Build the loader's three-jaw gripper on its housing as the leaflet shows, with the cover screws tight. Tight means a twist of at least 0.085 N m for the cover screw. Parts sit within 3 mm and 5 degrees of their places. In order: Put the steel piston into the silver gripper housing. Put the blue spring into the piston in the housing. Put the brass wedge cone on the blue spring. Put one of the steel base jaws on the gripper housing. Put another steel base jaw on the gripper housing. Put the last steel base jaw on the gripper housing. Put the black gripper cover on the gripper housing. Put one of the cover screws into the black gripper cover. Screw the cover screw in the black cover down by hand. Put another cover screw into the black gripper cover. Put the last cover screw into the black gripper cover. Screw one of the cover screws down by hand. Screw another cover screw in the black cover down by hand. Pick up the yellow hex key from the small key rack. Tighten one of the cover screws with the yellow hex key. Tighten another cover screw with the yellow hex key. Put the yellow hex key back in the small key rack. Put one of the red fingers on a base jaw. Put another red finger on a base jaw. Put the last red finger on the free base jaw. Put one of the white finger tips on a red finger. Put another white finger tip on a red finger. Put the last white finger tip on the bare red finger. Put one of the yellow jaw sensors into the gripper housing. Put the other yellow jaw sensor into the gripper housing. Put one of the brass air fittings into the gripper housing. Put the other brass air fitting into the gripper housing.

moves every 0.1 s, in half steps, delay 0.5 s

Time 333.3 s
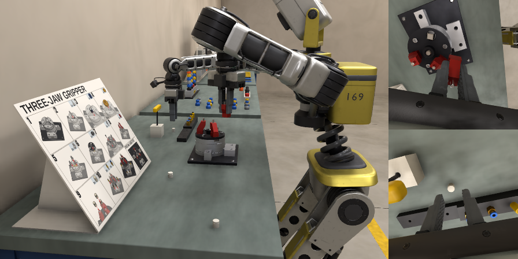C515 R480589611500600500515500599030e547530637 L523565535500600499577500436015e510502467

hold
hold
hold
L498504498
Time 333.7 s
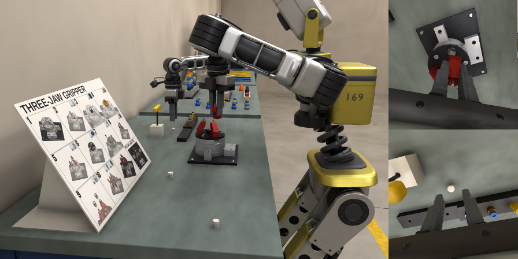C515 R480589611500600500515500599030e547530637 L518568543499600499577500436015e509504473

L498510498
L498516500
L500520500
L500522500
L500522500
L500516500
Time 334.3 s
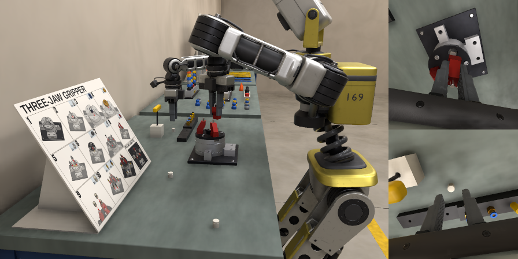C515 R480589611500600500515500599030e547530637 L518569543500600499577500436015e509504473

L500510500
L500506500
hold
hold
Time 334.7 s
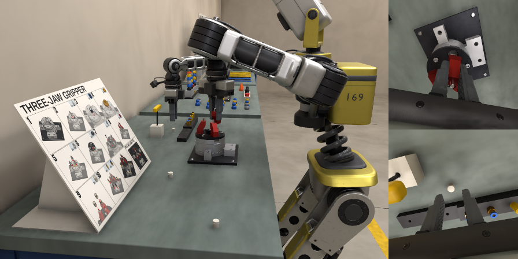C515 R480589611500600500515500599030e547530637 L518573543500600499577500436015e508506473

hold
L500500500
L498502500
L498504500
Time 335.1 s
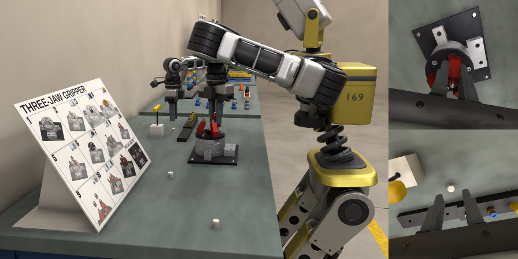C515 R480589611500600500515500599030e547530637 L518576543500600499577500436015e508507473

L500504500
L502504500
L502506500
hold
L500506500
hold
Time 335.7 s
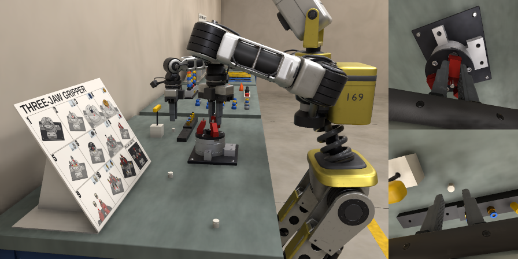C515 R480589611500600500515500599030e547530637 L518576543500600499577500436015e508508473

hold
hold
L500500500
L500502500
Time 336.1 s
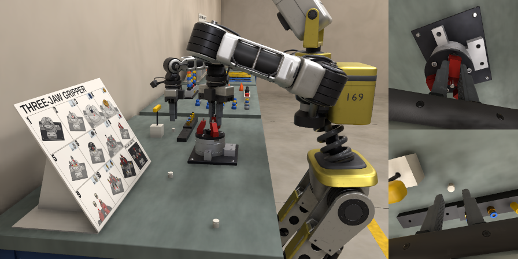C515 R480589611500600500515500599030e547530637 L518577543499600499577500436015e507508473

L500504500
L500506500
L500508500
L500508500
L500508500
L500508500
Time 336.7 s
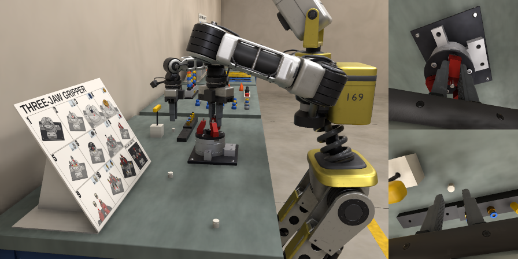C515 R480589611500600500515500599030e547530637 L518578543500600499577500436015e507509473

L502508500
L502510500
hold
hold
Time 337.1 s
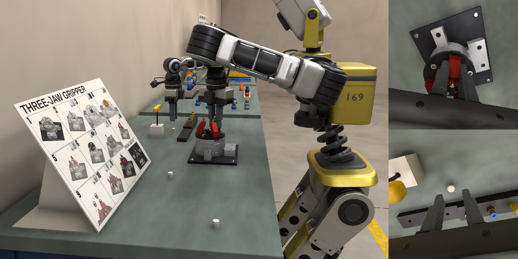C515 R480589611500600500515500599030e547530637 L518579543499600499577500436015e507509474

L500508500
L500506500
L500504500
L502502500
L500498500
L500496500
L500494500
L500494500
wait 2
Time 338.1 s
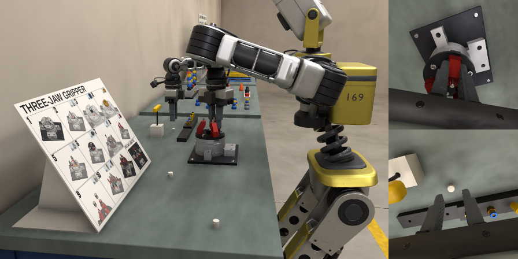C515 R480589611500600500515500599030e547530637 L518579543499600499577500436015e507509474

hold
L500496500500500500515
L500496500500500500513
hold
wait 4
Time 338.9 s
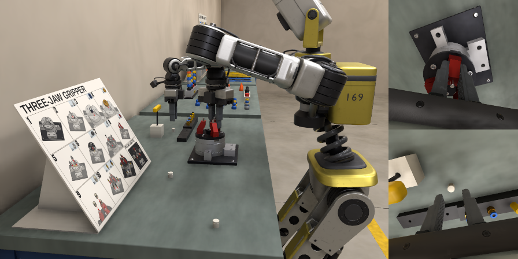C515 R480589611500600500515500599030e547530637 L518579543500600500577500436028e507509473

hold
L500502500
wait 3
L500484498
L500464498
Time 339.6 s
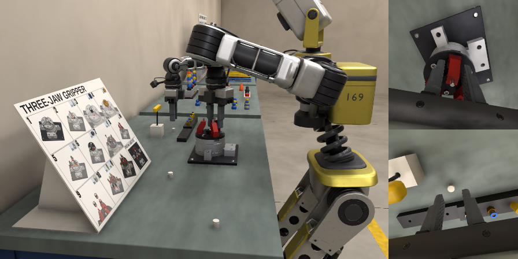C515 R480589611500600500515500599030e547530637 L518579543500600499577500436028e507509473

L499442496
L498432489
L497448465e510470459
L499474436500498500500
L497494422
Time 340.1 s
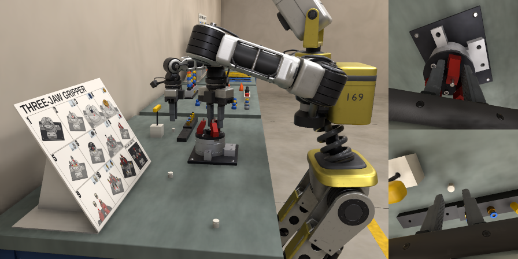C515 R480589611500600500515500599030e547530637 L518578543500600499577500436028e507509473

L496500420
L496502418
L496502418500500500504
L497502416
